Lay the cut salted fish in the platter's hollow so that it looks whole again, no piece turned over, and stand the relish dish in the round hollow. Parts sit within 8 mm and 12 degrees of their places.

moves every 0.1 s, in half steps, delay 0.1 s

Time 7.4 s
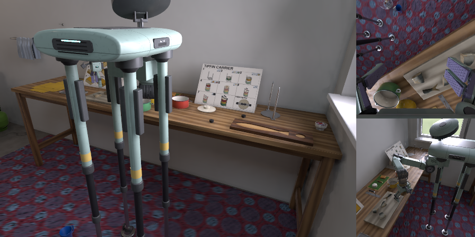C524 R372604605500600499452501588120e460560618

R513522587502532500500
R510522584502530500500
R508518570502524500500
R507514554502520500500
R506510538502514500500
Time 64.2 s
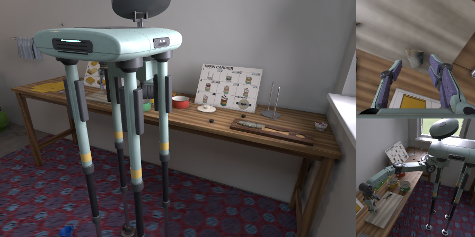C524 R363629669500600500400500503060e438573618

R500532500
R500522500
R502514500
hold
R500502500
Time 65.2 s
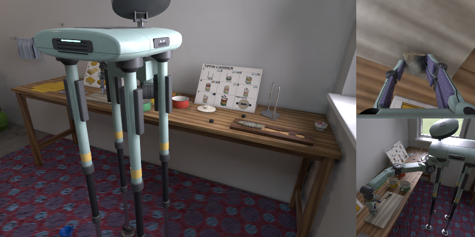C524 R363634669500600500400500503040e438576618

hold
hold
hold
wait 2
R502492500
R502480498
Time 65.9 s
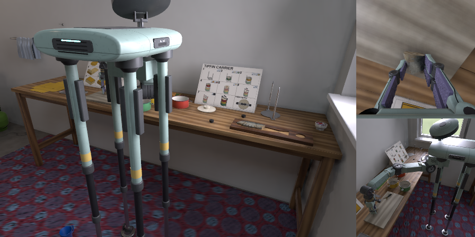C524 R363634669500600500400500503038e438576618

R502462498500502500500
R502454498
R500466500
hold
R500500500
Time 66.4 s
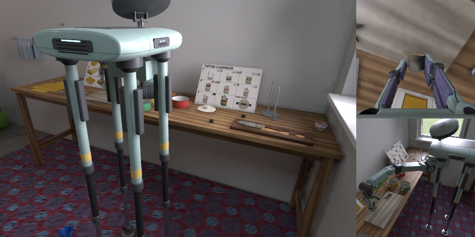C524 R364625668500600500400500504038e438572618

hold
R502494500
R506462498500502500500
R516428493500506500500
R537418480500510500500
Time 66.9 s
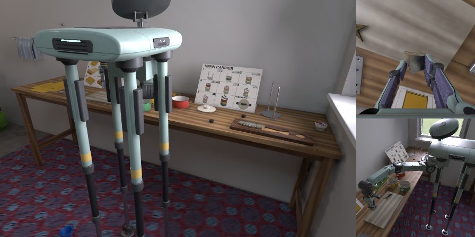C524 R365617668500600500400500506038e439568617

R558430469500514500500
R578456462498518500500
R590478455498520500500
R594492453498522500500
R596498451496522500500
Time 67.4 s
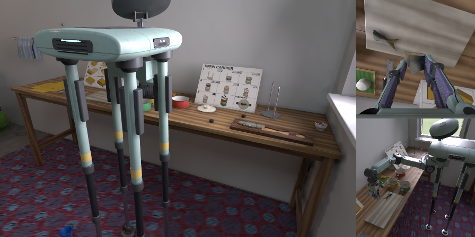C524 R386607657499600502403499523038e468559618

R594500451496522498500e605480479
R594500451496522498500
R595498449498522500500
R596500451498522500500
R596502451496522498500e594508463
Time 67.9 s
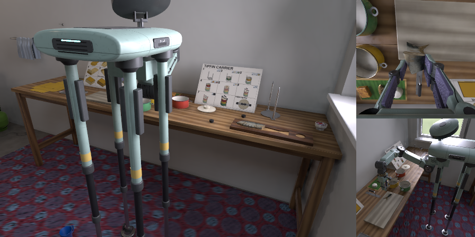C524 R413606644499600501410499543038e497554610

R594502453496520498500e590524463
R594502453498520500500e590518453
R594500451498522500500e585508444
R596500451498522498500
R594502453498522498500
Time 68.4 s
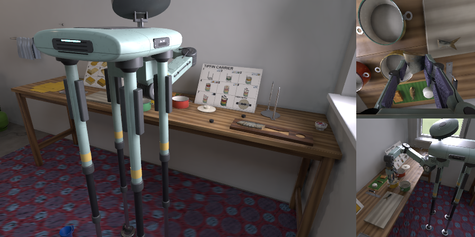C524 R439606632500600501420499560038e521557597

R596502451498522500500
R596500453498522500500
R596500451498522500500e565506406
R592502451498522500500e557496397
R590502451498522498500e551500395
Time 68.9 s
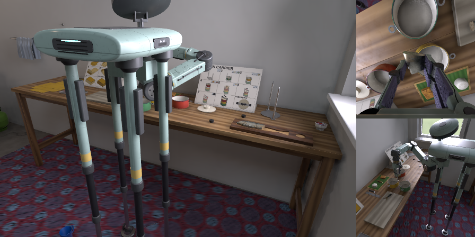C524 R465607619499600501434499575038e542559571

R591500449498520498500
R593500449498520500500
R590500451500522500500
R591502449500524498500e522520387
R591502447498522498500e510508383
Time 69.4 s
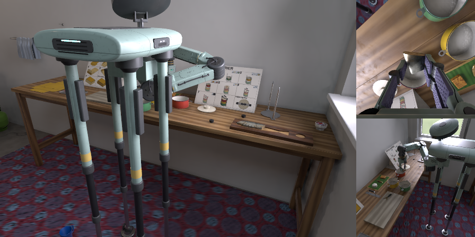C524 R490607605500600501451499587038e552565541

R591502447498520500500e495492374
R591502447500522500500e485490375
R591502445500522498500e482504387
R589504445498522498500e475498395
R587504447498522500500e467492404
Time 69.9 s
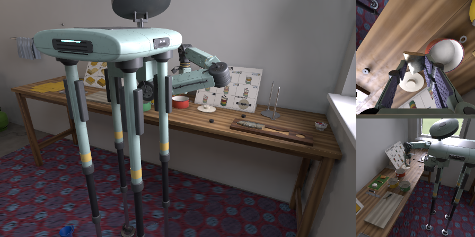C524 R516608591500600500470500595038e549564508

R589502447500522500500e467502414
R589502445500522498500e462494420
R587504443498520498500e456482428
R589502441500522498500e459492438
R589502441500522498500
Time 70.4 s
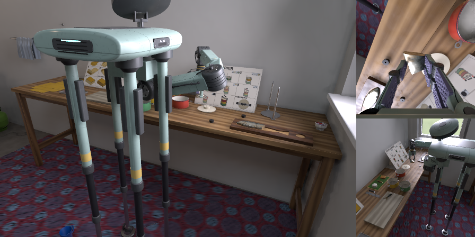C524 R541609576499600500491500600038e539563487

R587502443500522498500
R587504443500522500500
R585504444498522500500e483504477
R585504444498522498500e475476479
R587502443500522498500e477476483
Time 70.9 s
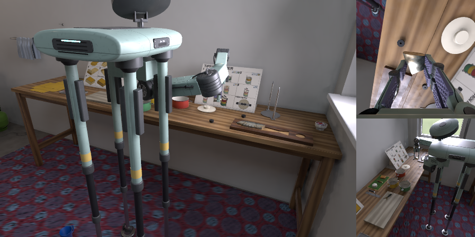C524 R565610560499600500512500599038e533564478

R591502441500522498500e487492489
R589504445500520498500
R587504445500522498500
R587504445500522498500
R585504446498522498500
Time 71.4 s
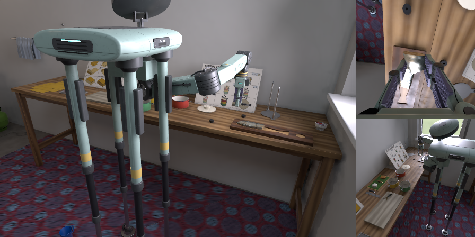C524 R590610544499600501532500595038e532565477

R587506443498522498500
R585508446500520498500
R585516446500520498500
R584528450500520498500
R576540456500518498500
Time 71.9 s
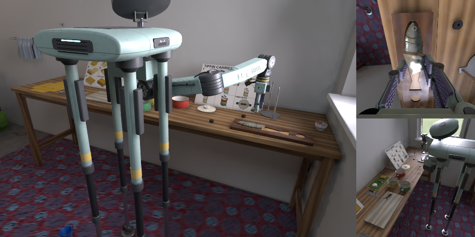C524 R613614529499600501550500586038e538568483

R566550463498514498500
R549552473498510498500
R535546484
R524534491500502498500
R514520497500502498500
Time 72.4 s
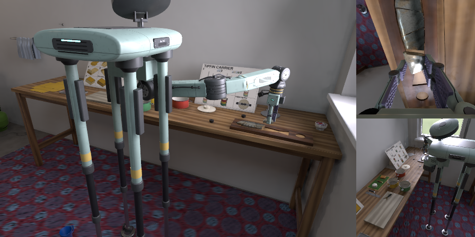C524 R626626521499600500557500582038e543574488

R506510500
hold
hold
R500502502
R500506502
R500512502
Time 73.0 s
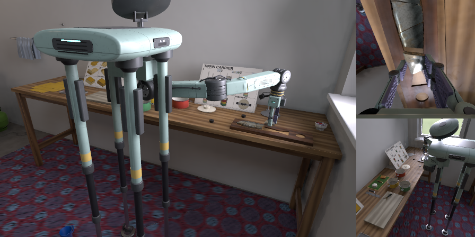C524 R627628521500600500558500582038e543575488

R498516500
R498520500500498500500
R498522502
R496522502500498500500
R496518502
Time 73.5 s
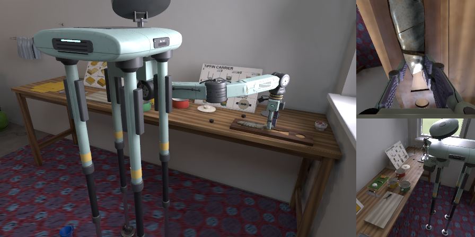C524 R626634522500600500557500582038e543578487

R498512502
R498508502
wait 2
R498504500
R496502500
hold
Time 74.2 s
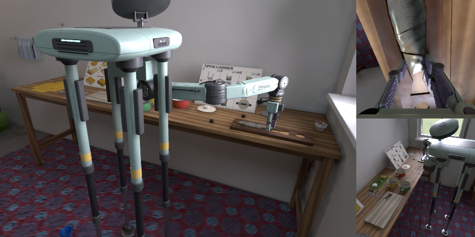C524 R626635522500600500557500582038e542579487

hold
hold
R498502500500500500518
hold
hold
hold
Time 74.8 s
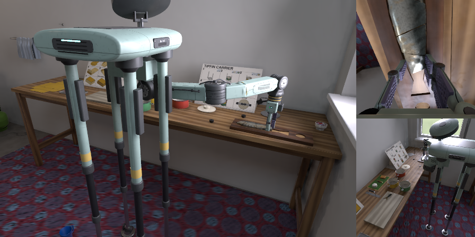C524 R625635522500600500557500582047e542579486

hold
hold
hold
R500494500
R500486500
R500472500
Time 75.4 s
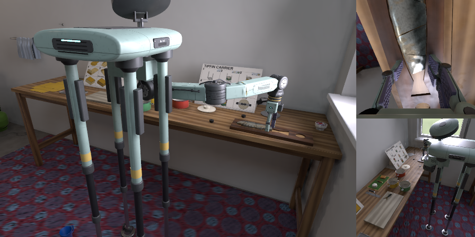C524 R625634522500600500557500582056e542578486

R500460500
R500448500
R502444502
R500462502
R500488500
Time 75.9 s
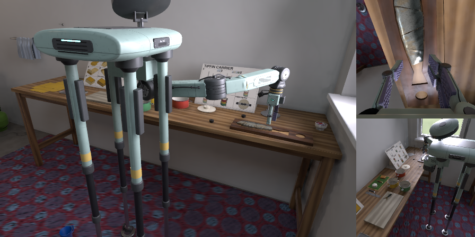C524 R625622522500600500557500582056e542572488

hold
hold
R500500500
hold
hold
R500500498
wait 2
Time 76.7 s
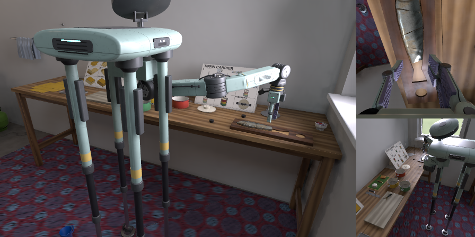C524 R625622522500600500557500582056e542572488

hold
R494494504500498500500
R486486509500494500500
R477476517500490500500
R469470526500486500500
R456462536500482500500
